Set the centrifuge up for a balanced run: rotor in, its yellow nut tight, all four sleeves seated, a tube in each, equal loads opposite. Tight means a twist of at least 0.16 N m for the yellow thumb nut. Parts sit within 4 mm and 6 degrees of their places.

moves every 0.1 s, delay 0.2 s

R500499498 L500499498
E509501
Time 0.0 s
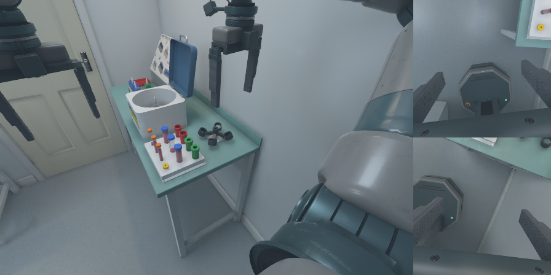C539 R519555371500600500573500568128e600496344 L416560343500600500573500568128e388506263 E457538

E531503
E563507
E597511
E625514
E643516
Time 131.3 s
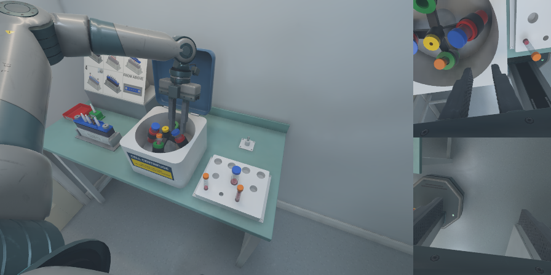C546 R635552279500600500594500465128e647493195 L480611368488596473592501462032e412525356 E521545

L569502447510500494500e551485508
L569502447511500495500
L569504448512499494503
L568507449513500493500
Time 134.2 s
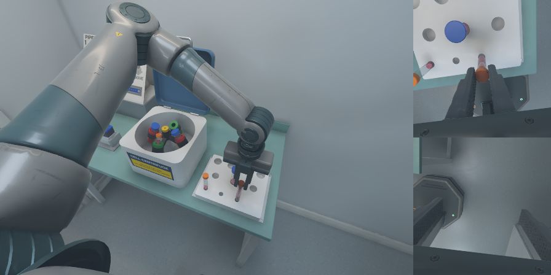C546 R635552279500600500594500465128e646493195 L530633331501600500593499462021e460528361 E521545

L494414503500500501500
L485418511501500500500
L472427522503500499500
L457443535505500498500
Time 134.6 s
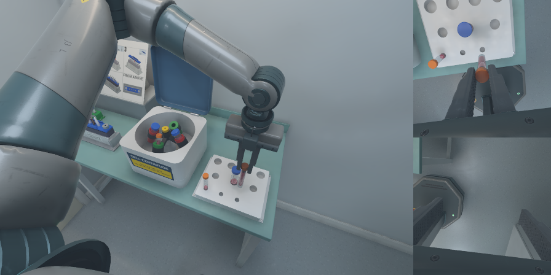C546 R635552279500600500594500465128e646493195 L529608332501600500593499462021e454513357 E521545

L444462546508500497500e426488488
L436480552509500497500e421500488
L432492555510500497500e420510487
L432498556510500497500e420518485
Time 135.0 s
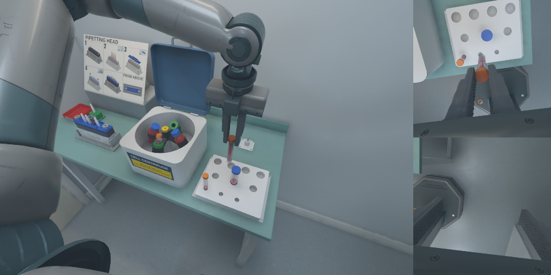C546 R635552279500600500594500465128e646493195 L516591343503600506593499462021e435504353 E521545

L432501557511500497500e421522482
L432501557511499497500e424526479
L431501557511499497500e427527475
L431501557510499497500e432531473
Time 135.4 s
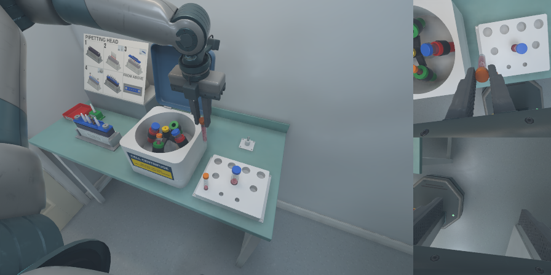C546 R635552279500600500594500465128e647493195 L495589361508598516592499462021e409508348 E521545

L431501557510500497500e437532471
L436505554510500497500e445532472
L444513548510500497500e455532475
L457524538510500497500e465530480
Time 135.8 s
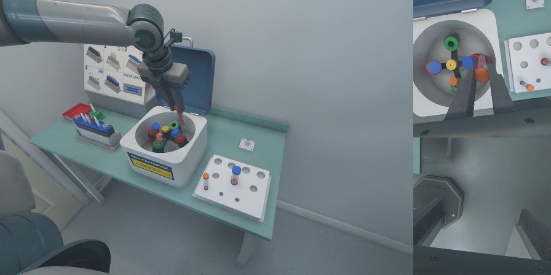C546 R635552279500600500594500465128e647493195 L474590379512596526593499462021e387517340 E521545

L472534527509500497500
L484537517508500498500
L493532509
L498522503503500499500
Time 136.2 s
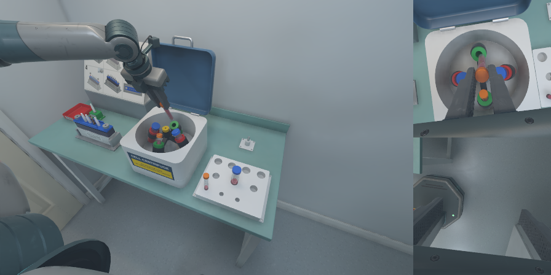C546 R635552279500600500594500465128e647493195 L461598391515592535592500462021e374527333 E521545

L500512500502500499500
hold
hold
hold
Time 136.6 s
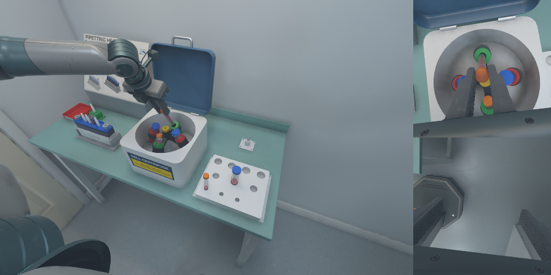C546 R635552279500600500594500465128e647493195 L460605393516591539592500462021e372532332 E521545

L499499499
hold
L500502500499500500500
L501506501
L502511503
L502515505
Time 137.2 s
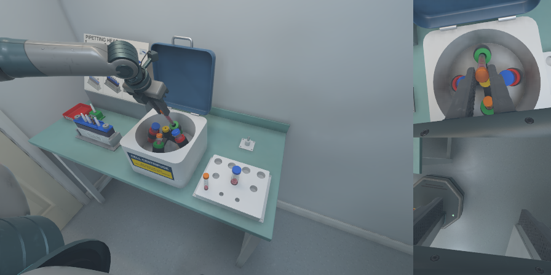C546 R635552279500600500594500465128e647493195 L460606393516591539592500462021e372532332 E521545

L503521508
L505527510e512505512
L505531513
L506532513
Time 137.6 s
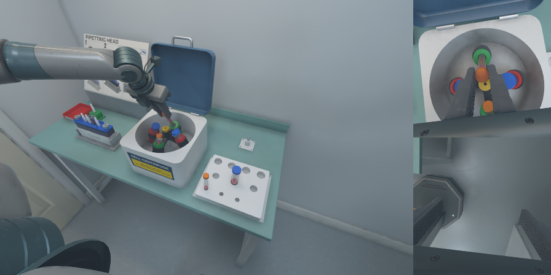C546 R635552279500600500594500465128e647493195 L461612396516591538593500462021e374534335 E521545

L505529512
L504524509
L503517507
L501512504
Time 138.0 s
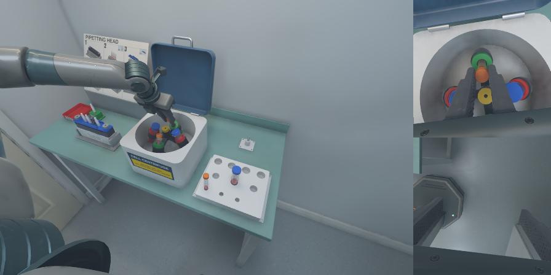C546 R635552279500600500594500465128e647493195 L463621399516591538592500462021e377536338 E521545

L501506502
hold
L500500500
hold
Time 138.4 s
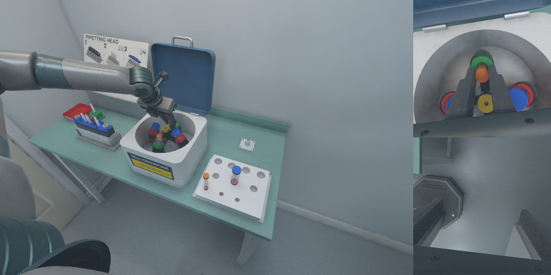C546 R635552279500600500594500465128e647493195 L463625401516591538592500462021e379538340 E521545

hold
L500499499500500500511
hold
hold
hold
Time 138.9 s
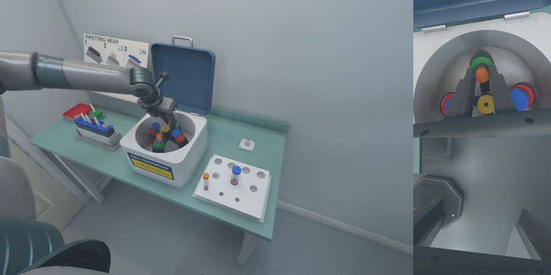C546 R635552279500600500594500465128e647493195 L463625401516591538592500462032e379538340 E521545

L498494497
L497486493
L494470487e489488489
L491451478e483483482
L486438469494500502531e486477482
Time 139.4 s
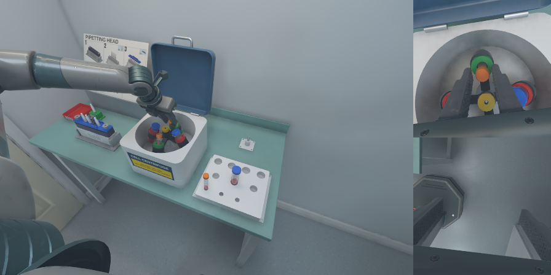C546 R635552279500600500594500465128e647493195 L463623400516591538592500462032e379538339 E521545

L483431459483500507500e497467489
L481433455474500511536
L483439455470500513500
L487449462473500511507
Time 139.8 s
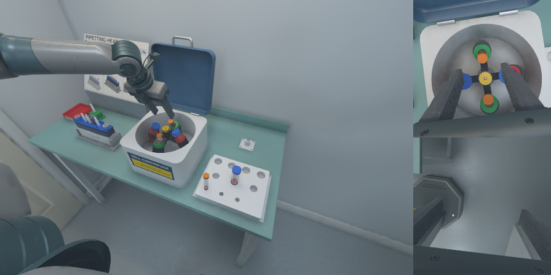C546 R635552279500600500594500465128e647493195 L459605391513594531593499462078e374532334 E521545

L490462471479500508500
L493475480486500505500
hold
L498494494
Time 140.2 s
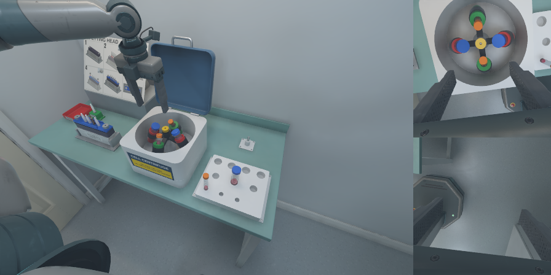C546 R635552279500600500594500465128e647493195 L454590380502600504593499463090e378522335 E521545

hold
hold
hold
hold
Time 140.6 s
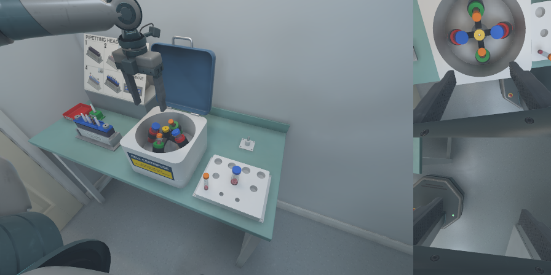C546 R635552279500600500594500465128e647493195 L454588378501600500593499463090e380520335 E521545

L499499499
hold
hold
hold
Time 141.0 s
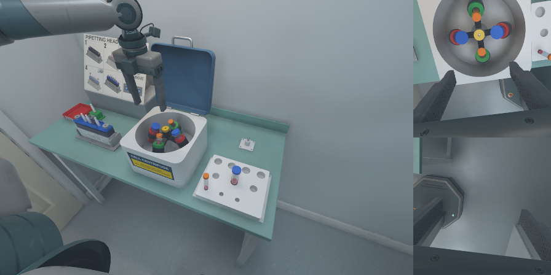C546 R635552279500600500594500465128e647493195 L454588378501600500593499463090e380520336 E521545

hold
hold
hold
hold
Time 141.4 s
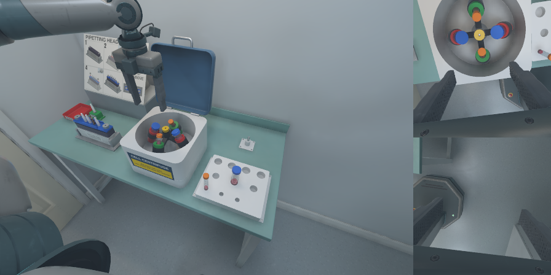C546 R635552279500600500594500465128e647493195 L454588378501600500593499463090e380520335 E521545

done
